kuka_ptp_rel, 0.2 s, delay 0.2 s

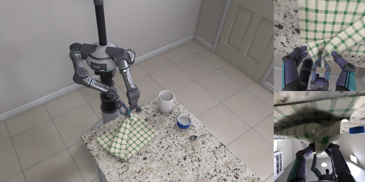R joints 87 -20 64 73 -162 -36 5, 348 240 988, 55 69 -47, -79 62 0, 0, tips 0 -6 97, 8 3 98, -8 4 99. L joints 132 -3 -27 91 28 -47 106, 371 290 1032, 3 3 -100, 80 -60 0, 48, tips 0 30 96, 8 -29 96, -8 -29 97. Torso joints 404. Camera 1253 469 2186, -68 -12 -73, -19 98 1

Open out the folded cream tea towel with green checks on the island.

R: PTP_REL {A1 0.00, A2 -0.03, A3 -0.01, A4 -0.05, A5 0.02, A6 0.01, A7 -0.01}
L: PTP_REL {A1 -8.08, A2 5.87, A3 -0.86, A4 -11.83, A5 -0.27, A6 -0.88, A7 -0.19}
L: GRIP(48.5)
